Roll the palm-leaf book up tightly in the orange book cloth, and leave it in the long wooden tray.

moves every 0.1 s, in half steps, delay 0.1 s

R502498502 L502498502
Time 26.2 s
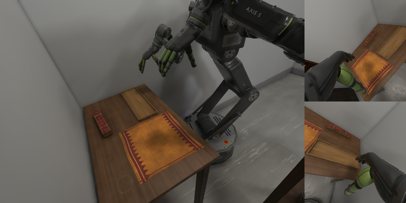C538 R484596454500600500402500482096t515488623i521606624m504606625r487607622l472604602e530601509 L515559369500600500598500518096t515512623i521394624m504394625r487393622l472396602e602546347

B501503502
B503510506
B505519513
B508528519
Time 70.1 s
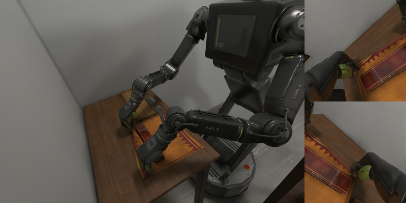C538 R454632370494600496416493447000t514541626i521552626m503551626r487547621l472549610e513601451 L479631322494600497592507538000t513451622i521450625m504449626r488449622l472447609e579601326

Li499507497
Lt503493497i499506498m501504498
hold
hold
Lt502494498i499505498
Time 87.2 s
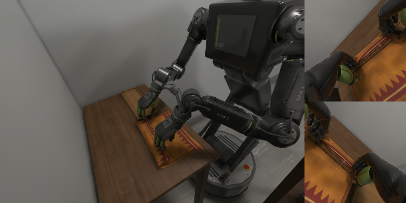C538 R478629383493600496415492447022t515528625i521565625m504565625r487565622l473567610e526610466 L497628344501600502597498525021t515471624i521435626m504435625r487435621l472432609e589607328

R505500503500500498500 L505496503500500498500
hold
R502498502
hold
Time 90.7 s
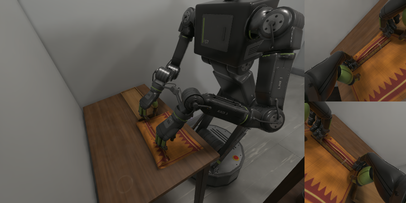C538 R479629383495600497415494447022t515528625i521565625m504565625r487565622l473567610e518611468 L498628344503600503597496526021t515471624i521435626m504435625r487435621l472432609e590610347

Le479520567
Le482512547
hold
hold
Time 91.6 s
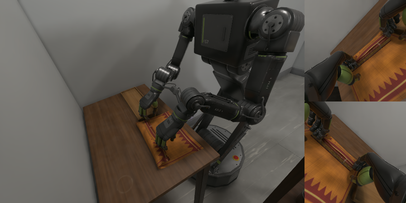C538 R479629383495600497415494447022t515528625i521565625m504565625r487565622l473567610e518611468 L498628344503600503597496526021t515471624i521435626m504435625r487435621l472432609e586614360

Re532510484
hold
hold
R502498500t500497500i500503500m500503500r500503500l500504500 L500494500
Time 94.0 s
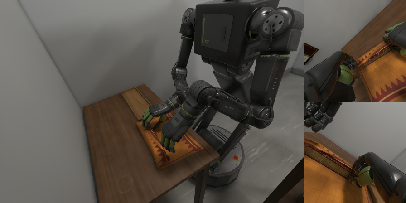C538 R479632367447582478424443469032t515523625i521570625m504570625r487571622l473573610e529614463 L504618334500600500593500537021t515471624i521435626m504435625r487435621l472432609e588612353

hold
hold
L500496502
hold
R499498504
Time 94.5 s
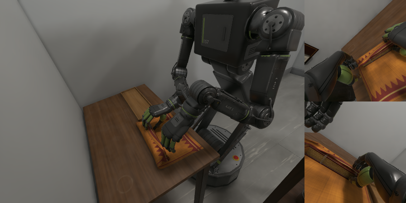C538 R479632367447582478424443469032t515523625i521570625m504570625r487571622l473573610e529614463 L504618334500600500593500537021t515471624i521435626m504435625r487435621l472432609e588612353

L502498502
R499498504
hold
R502498502500502502500
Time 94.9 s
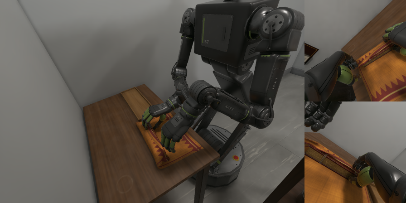C538 R479632367447582478424443469032t515523625i521570625m504570625r487571622l473573610e529614463 L504618334500600500593500537021t515471624i521435626m504435625r487435621l472432609e588612353

hold
R502498502500500500500
hold
hold
R500500502
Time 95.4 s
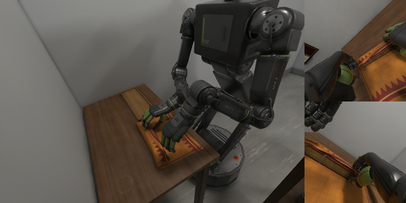C538 R479632368447582479424442469032t515523625i521570625m504570625r487571622l473573610e529614463 L504618334500600500593500537021t515471624i521435626m504435625r487435621l472432609e588612353

R500502502
R500502502
hold
R500502502t500500499
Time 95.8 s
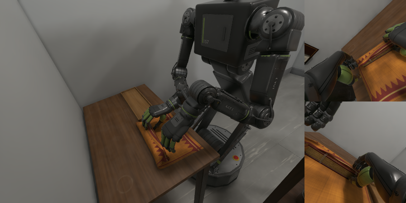C538 R479633367446582479424442469032t515523625i521570625m504570625r487571622l473573610e529614463 L504618334500600500593500537021t515471624i521435626m504435625r487435621l472432609e588612353

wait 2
L500498502
R500500502
hold
R500500502500502502500t500505501i500494500m500494500r500493500l500495500
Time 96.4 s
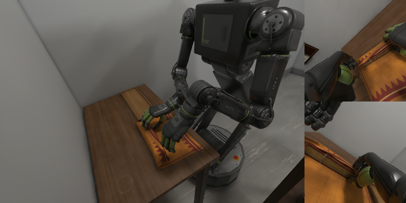C538 R479633367446582479424442469033t515523624i521570625m504571625r487571622l473573610e529614463 L504618334500600500593500537021t515471624i521435626m504435625r487435621l472432609e588612353

R500500502497502505500t500511501i500488500m500488500r500487500l500489500
R500500502496500507500t500499500m500488500l500489500
R500502502496500511500t501507499i500496499m500496499r500494499l500494499
R499504504493500513500t501514497i500493498m500495498r500496499l500495500
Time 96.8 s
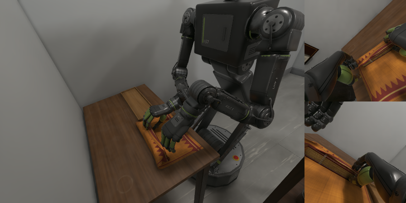C538 R479632367442578477427438471026t514523625i521563626m504564627r487559622l472562610e529614463 L504618334500600500593500537021t515471624i521435626m504435625r487435621l472432609e588612353

R501502504494500511500i500495498m500496498
R500500502495500513500l500497500
R500500502495500513500
R502498502496500511500r500499500
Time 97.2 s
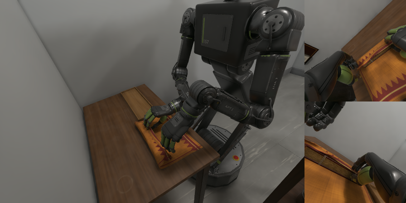C538 R478632367434571474434429474012t515534624i521560625m504561625r487557621l472558609e530614464 L504618334500600500593500537021t515471624i521435626m504435625r487435621l472432609e588612353

R502498502496500507500t501504499
R499498504497500505500i500498500m500499500r500499500l500499500
Rt501503499i500498500
Rm500499500r500499500
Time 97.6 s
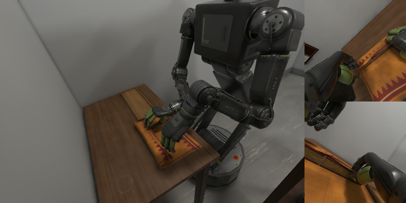C538 R478632367431567473438425475008t515537623i521558625m504560625r487556621l472558609e530614464 L504618334500600500593500537021t515471624i521435626m504435625r487435621l472432609e588612353

Ri500497500m500499500r500499500l500499500
hold
Rt500500501i500498500r500499500
R502498502r500499500l500499500
Rm500499500r500498500
Rt500501500i500498499l500498500
Rm500498500r500498500
Ri500497499
Rt500502500
hold
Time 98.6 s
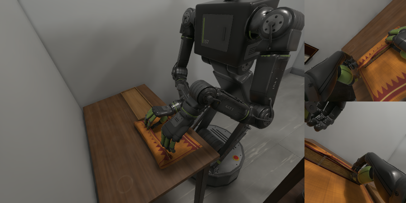C538 R479632367431567473438425475005t515537624i521557625m504558625r487553621l472555609e530614464 L504618334500600500593500537021t515471624i521435626m504435625r487435621l472432609e588612353

hold
Rt500502499r500499500l500499500
hold
Rt500501500
Ri500498500
Rt500500501
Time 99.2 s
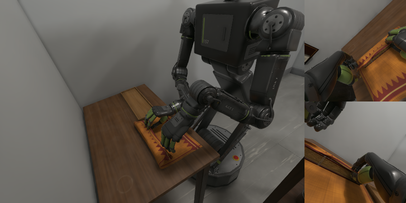C538 R479632367431567473438425475005t515537624i521557625m504558625r487553622l472554609e530614464 L504618334500600500593500537021t515471624i521435626m504435625r487435621l472432609e588612353

hold
Rm500498500r501498500l500499500
hold
Rt500501499
Ri500498500m500498500r500498500l501499500
hold
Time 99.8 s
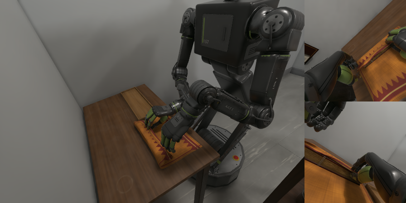C538 R479631367431567473438425475005t515537625i521556625m504557625r488551622l472553609e530614464 L504618334500600500593500537021t515471624i521435626m504435625r487435621l472432609e588612353

hold
Rt500501500
hold
hold
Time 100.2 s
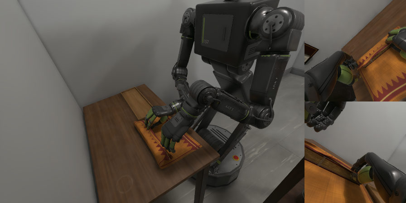C538 R479631367430566473438425475005t515536624i521556626m504557626r487551622l473552609e530614464 L504618334500600500593500537021t515471624i521435626m504435625r487435621l472432609e588612353

hold
hold
hold
hold
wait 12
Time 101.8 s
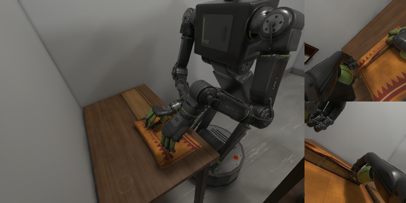C538 R479631367430566473438425475005t515536624i521555626m504556626r487550622l473552609e530614464 L504618334500600500593500537021t515471624i521435626m504435625r487435621l472432609e588612353

hold
hold
hold
hold
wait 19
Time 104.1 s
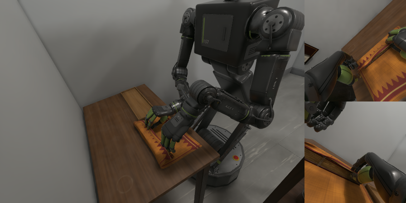C538 R479631367430566473438425475005t515536624i521555626m504556626r487550622l473552609e530614464 L504618334500600500593500537021t515471624i521435626m504435625r487435621l472432609e588612353

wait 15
R500498502
hold
hold
hold
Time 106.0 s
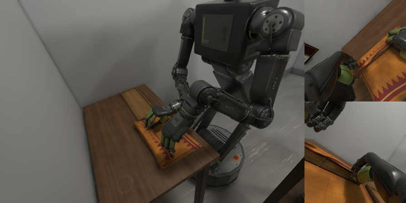C538 R479631367431567473438425475004t515536624i521555626m504556626r488550622l473552609e530614464 L504618334500600500593500537021t515471624i521435626m504435625r487435621l472432609e588612353

R502498502
hold
hold
hold
R500498502500500498500
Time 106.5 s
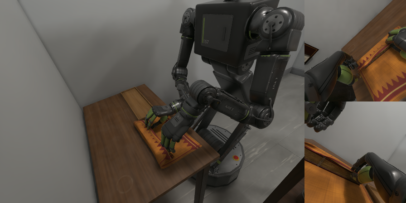C538 R479631367431567473438425475004t515536624i521555626m504556626r488550622l473552609e530614464 L504618334500600500593500537021t515471624i521435626m504435625r487435621l472432609e588612353

R498500502504498493500t500501500i499500500m500501500r500502500l499502500
R498496502505496485500t500497500i500505500m500504500r500508500l499506500
R497494504508496479500t500493500i500508500m500508500r500514501l499510500
R500492502511496476500t500493500i500509500r500509499l500511500
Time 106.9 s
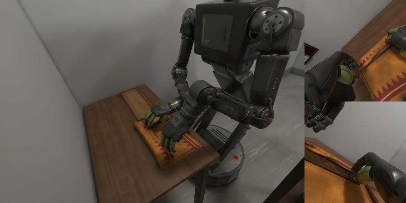C538 R479631367437573474433432472007t515535624i521557626m504558626r488554622l472555609e529614465 L504618334500600500593500537021t515471624i521435626m504435625r487435621l472432609e588612353

R500488500511496476500i500506500m500505500r500508499l500508500
R498488500511494476500r500504499l501506500
R498492500511494474500
R498492500511496474500
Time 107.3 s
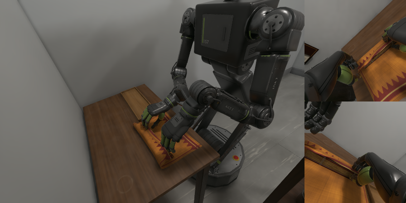C538 R479630367453586479422448464020t515530624i521565626m504565626r488565621l472566609e528614463 L504618334500600500593500537021t515471624i521435626m504435625r487435621l472432609e588612353

R498494500511496476500l500501500
R500494498511496478500e480488480
R500494498510496480500e469484484
R498496500507498485500e469484490
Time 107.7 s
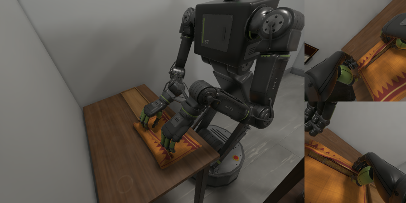C538 R479630367470594485416467458021t515529624i521565626m504565626r487565621l473567609e525612459 L504618334500600500593500537021t515471624i521435626m504435625r487435621l472432609e588612353

R498498502504500491500
Re488494498
hold
hold
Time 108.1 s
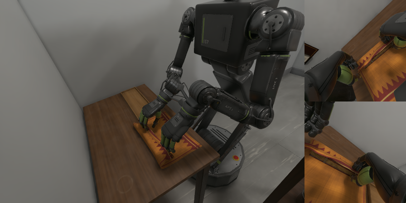C538 R479630366476596488414473456021t515529624i521565626m504565626r487565621l473567609e521609458 L504618334500600500593500537021t515471624i521435626m504435625r487435621l472432609e588612353

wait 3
R502500502
hold
R500500502
R500500502
hold
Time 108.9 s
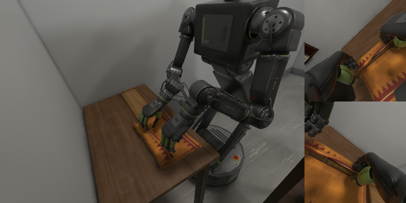C538 R479630366476596488414473456021t515529624i521565626m504565625r487565621l473567609e521609458 L504618334500600500593500537021t515471624i521435626m504435625r487435621l472432609e588612353

hold
R501500504
R503500505
R505500505
R507500505
R509500508
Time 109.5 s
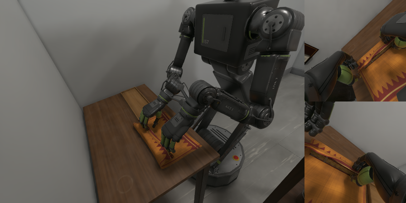C538 R480630367476596488414473456021t515529624i521565626m504565625r487565621l473567609e521610458 L504618334500600500593500537021t515471624i521435626m504435625r487435621l472432609e588612353

R511502508
R511502508
R511502508m500498499
R509502506
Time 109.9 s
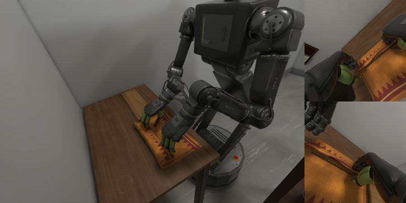C538 R482630368476596488414473456022t515529624i521565626m504566626r487565621l473567609e522610459 L504618334500600500593500537021t515471624i521435626m504435625r487435621l472432609e588612353

R505502505
R503502505
Ri500498499
Rm500498500
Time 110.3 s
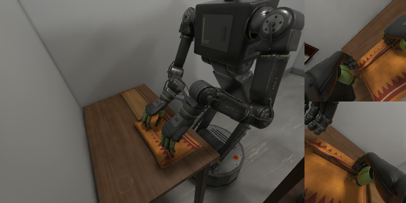C538 R483630368476596488414473456022t515529624i521566626m504565625r487565621l473567609e522611460 L504618334500600500593500537021t515471624i521435626m504435625r487435621l472432609e588612353

hold
R502500502i500498500
hold
R500498502
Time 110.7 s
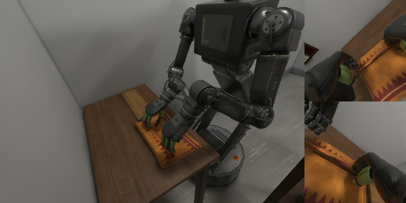C538 R483630368476596488414473456020t515529624i521565625m504564625r487565621l473567609e522611460 L504618334500600500593500537021t515471624i521435626m504435625r487435621l472432609e588612353

R500494502500500498500
R501486506503500496500m500500501
R499476514504498493500m500501501 L500498502
R497474526504498491500i500501500m500501500 L496500499498502500500
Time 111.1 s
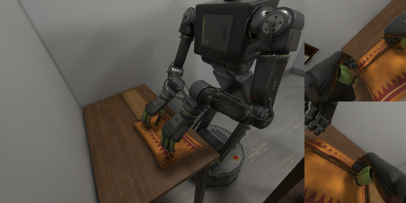C538 R483629369478597489414476456020t515529624i521564625m504564625r487565621l473567609e522611459 L504618334500600500593500537021t515471624i521435626m504435625r487435621l472432609e588612353

R496482542506496491500 L495500497496504499500
R496490552506496491500 L493500495496506499500
R497492555506496491500e480498541 L491502494496506499500
R495492556506496491500e464492548 L489504494496506499500
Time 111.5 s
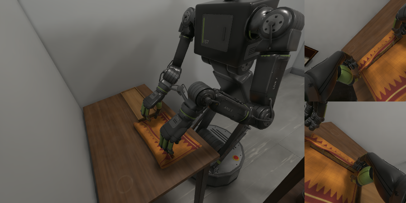C538 R482626379485599492413484453020t515529624i521565625m504564625r487565621l473567609e520611464 L502619332501600497594500534021t515471624i521435626m504435625r487435621l472432609e587611352

R493494554505496493500e466490546 L489506494494508499500
R496496552504496491500 L489512494495508497500
R497496555504496491500 L491514494496506499500
R497498555505498493500 L495518497
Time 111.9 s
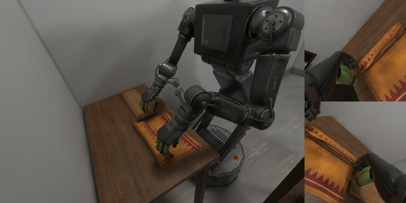C538 R481625390492600496414491449020t515529624i521565625m504564625r487565621l473567609e514609474 L500621330502600494596500529021t515471624i521435626m504435625r487435621l472432609e586610350

R497500555505498493500 L496518499
R498500553504498493500 L498518500
R497500548503498495500 L500518500
R498500542503498495500 L500516502
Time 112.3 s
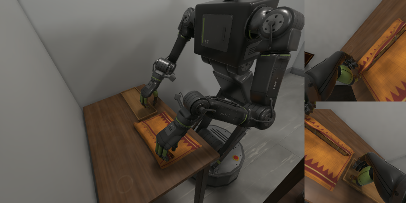C538 R481625402497600499415497448020t515529624i521565625m504564625r487565621l473567609e514609484 L499625330502600493596500528021t515471624i521435626m504435625r487435621l472432609e587611350

R499502535503500496500 L500510502
R500500522502500498500 L502506500
R502500513
R501500506 L502500500
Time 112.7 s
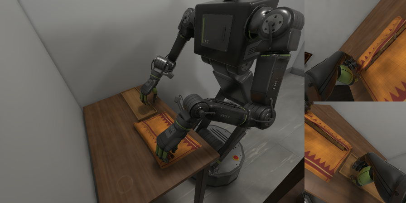C538 R480626408500600500415500447020t515529624i521565625m504564625r487565621l473567609e514608490 L498628330502600493596500528021t515471624i521435626m504435625r487435621l472432609e588611351

R501498504
R502498502
hold
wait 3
R502498498
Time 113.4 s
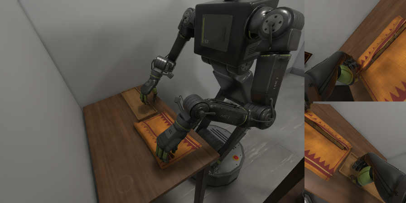C538 R481626409500600501415500447020t515529624i521565625m504564625r487565621l473567609e514608491 L498628330502600493596500528021t515471624i521435626m504435625r487435621l472432609e588611351

hold
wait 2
L502498502
L505498505500498500500
L508500510500494500500
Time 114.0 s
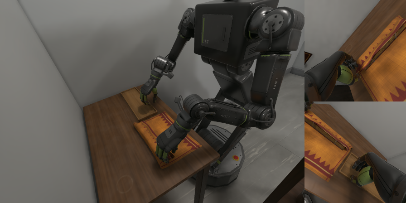C538 R481626409500600501415500447020t515529624i521565625m504564625r487565621l473567609e514608490 L498628330501600493596500528021t515471624i521435626m504435625r487435621l472432609e588611351

L509500514500492500500
L511502518
L512504523498498498500
L509504524
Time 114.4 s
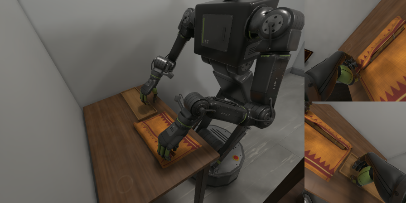C538 R481626409500600501415500447020t515529624i521565625m504564625r487565621l473567609e514608490 L500628332501600493595501532021t515471624i521435625m504435625r487435621l472432609e590613354

L505504527
L498504528
L493504527
L491504527
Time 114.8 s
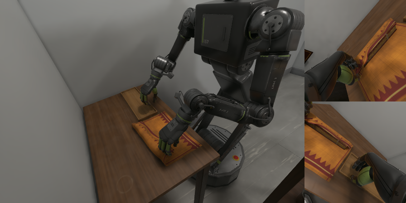C538 R481626409500600501415500447020t515529624i521565625m504564625r487565621l473567609e514608490 L501628337502600493594501533021t515471624i521436625m504435625r487435621l472432609e590614356

L491504527i500498500e494498499
R502498500 L489504526e496496491
L489504522i500497501
L489504524e491500502
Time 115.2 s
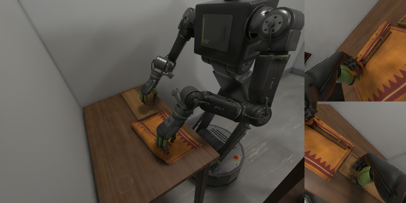C538 R481626409500600501415500447020t515529624i521565625m504564625r487565621l473567609e514608490 L498629343502600493594500533020t515471624i521437625m504435625r487435621l472432609e588613356

L489502526i501496501
L489504526i501496501e489498502
L489504526
L489504522e491496492
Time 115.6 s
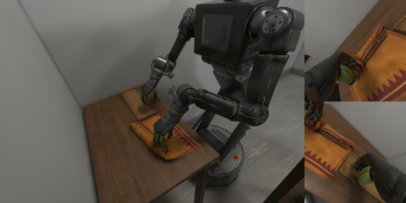C538 R481626409500600501415500447020t515529624i521565625m504564625r487565621l473567609e514608490 L495629348502600493594500533021t515471624i521436625m504435625r487435621l472432609e586613357

L492504521i501496501
L495504513
L496504509
Li501496502
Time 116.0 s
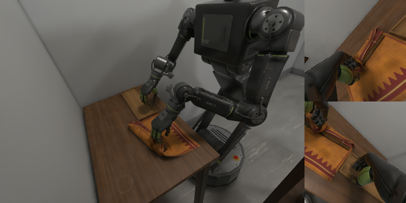C538 R481626409500600501415500447020t515529624i521565625m504564625r487565621l473567609e514608490 L493629351502600493594500533021t515471624i521436625m504435625r487435621l472432609e584613357

hold
hold
hold
Li500495501
